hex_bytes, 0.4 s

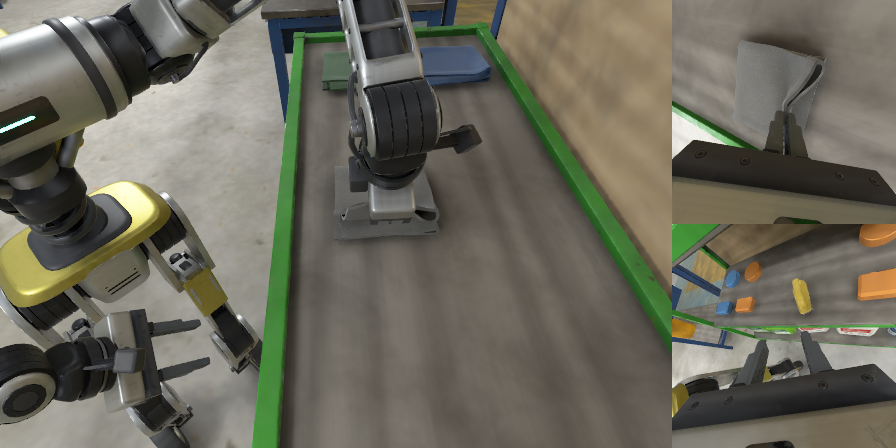R -229 536 243, 57 66 48, 34 34 -88, 46. L 48 388 381, 0 91 42, 2 42 -91, 4. Camera 1449, -3 75 66, 100 4 0

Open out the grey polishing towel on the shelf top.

80080080080080080094781864572D75F8507F8F95
